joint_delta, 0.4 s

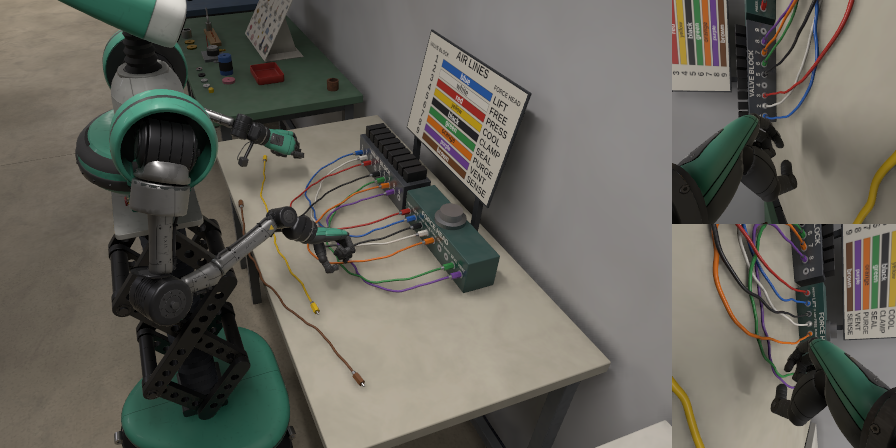R joints -19 23 -20 125 -20 -59 -5, 378 -212 54, 28 -52 -81, 87 49 -1, 11, tips 18 29 106, 18 65 107, 6 43 74, -10 41 66, -21 39 60. L joints -23 60 -13 118 -8 -37 15, 412 358 57, 41 53 -74, -80 60 -2, 10, tips 18 -29 106, 17 -65 108, 6 -43 74, -10 -40 66, -22 -39 59. Torso joints 352. Base. Camera 6 -1169 982, 27 74 -61, 94 -35 0

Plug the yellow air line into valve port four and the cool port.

R376428530551348450627499i500499500m500500500r500500500l500500500 L336477648522494447600500t500500500i500500500m500500500r500500500l500500499
